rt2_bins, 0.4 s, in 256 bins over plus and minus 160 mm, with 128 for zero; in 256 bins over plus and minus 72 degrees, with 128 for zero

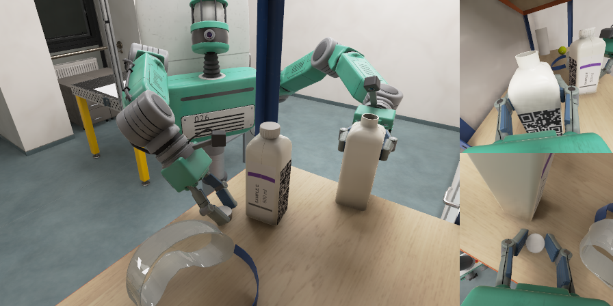R 735 -217 1390, 41 48 -77, 76 -65 -1, 31. L 791 28 1494, 62 -78 -5, -78 -62 0, 56. Base. Camera 1156 -370 1765, -81 32 -49, 38 93 -2

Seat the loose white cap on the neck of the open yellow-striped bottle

0 127 128 130 128 128 128 254 127 129 130 128 128 128 152 128 128 128
